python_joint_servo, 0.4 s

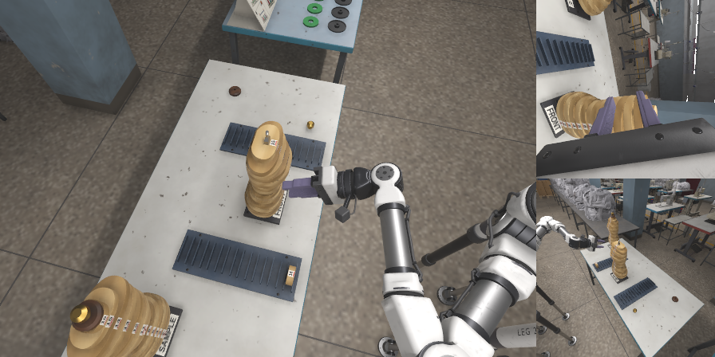R joints -64 95 90 144 -27 -86 -4, 727 -13 352, 91 12 -41, 40 8 91, 36. Torso joints 674. Base. Camera 697 348 1057, 11 -47 -88, -97 -25 1
arm.servo_j([-1.122, 1.655, 1.566, 2.517, -0.469, -1.502, -0.067])
arm.gripper.move(0.036)
torso.move(0.674)
base.move(0.000, 0.000, 0.000)

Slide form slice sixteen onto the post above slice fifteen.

arm.servo_j([-1.287, 1.653, 1.528, 2.464, -0.817, -1.394, 0.106])
torso.move(0.677)
